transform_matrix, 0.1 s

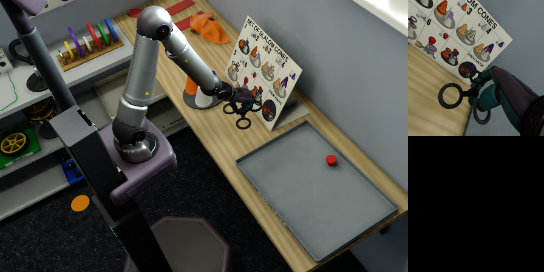R 486 -22 170, 0 0 -100, 99 -16 0, 21, tips 15 27 124, 24 62 125, 6 63 125, -10 43 56, -22 42 51. Base. Camera -191 -992 1434, 29 58 -76, 79 -60 -16
matrix: 0.156 0.988 -0.002 0.486 0.988 -0.156 -0.003 -0.022 -0.003 -0.001 -1.000 0.170; gripper: 0.021; thumb: 0.015 0.027 0.124; index: 0.024 0.062 0.125; middle: 0.006 0.063 0.125; ring: -0.010 0.043 0.056; little: -0.022 0.042 0.051
base: 0.000 0.000 0.000

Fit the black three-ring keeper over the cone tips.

matrix: 0.164 0.986 -0.003 0.492 0.986 -0.164 -0.003 0.036 -0.003 -0.002 -1.000 0.173; gripper: 0.006; thumb: 0.016 0.040 0.121; index: 0.023 0.057 0.124; middle: 0.006 0.056 0.122
